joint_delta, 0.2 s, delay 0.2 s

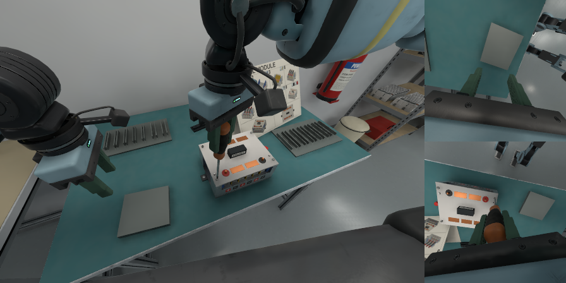R joints 145 25 -94 111 -60 88 48, 385 -61 258, -3 2 -100, -59 81 4, 29. L joints 122 50 -78 128 105 -100 3, 371 195 192, -1 0 -100, -98 -21 1, 52. Torso joints 420. Base. Head -9 47. Camera 186 -12 477, 67 -10 -73, -15 -99 0

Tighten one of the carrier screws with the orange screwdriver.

R434493573492459568001471 B500500500
